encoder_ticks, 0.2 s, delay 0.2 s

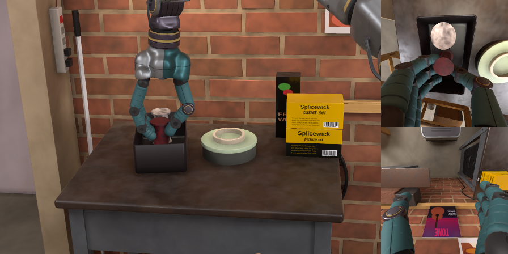R joints -27 43 -5 83 -17 62 -58, 715 47 1234, 0 0 -100, 0 100 0, 202, tips 0 -119 232, 37 116 235, 0 116 235, -37 116 235. L joints 27 48 -25 67 -1 50 58, 641 781 1029, -1 10 -99, 17 -98 -10, 25, tips 0 28 232, 37 -26 235, 0 -26 235, -37 -21 233. Torso joints 255. Camera -938 386 1690, 91 18 -38, 17 -98 -4
1746,2538,1989,2998,1855,2758,1383,202,0,-119,232,37,116,235,0,116,235,-37,116,235,2355,2597,1758,2807,2040,2617,2713,25,0,28,232,37,-26,235,0,-26,235,-37,-21,233,255

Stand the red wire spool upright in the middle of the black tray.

1746,2538,1989,2998,1855,2758,1383,202,0,-119,232,37,116,235,0,116,235,-37,116,235,2356,2598,1758,2806,2040,2618,2713,30,0,31,232,37,-30,235,0,-29,235,-37,-23,233,255
